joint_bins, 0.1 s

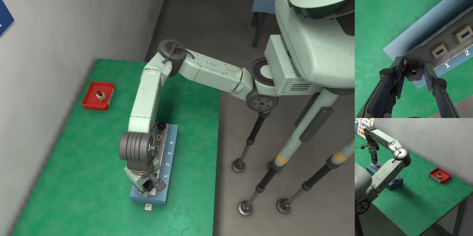R joints 12 111 -84 94 -69 94 -51, 633 313 99, 0 0 -100, -72 -70 0, 33. Torso joints 557. Base. Camera 528 599 857, 1 -58 -81, -100 0 -2

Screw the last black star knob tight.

128 128 128 128 128 128 173 0 128 128 128 128
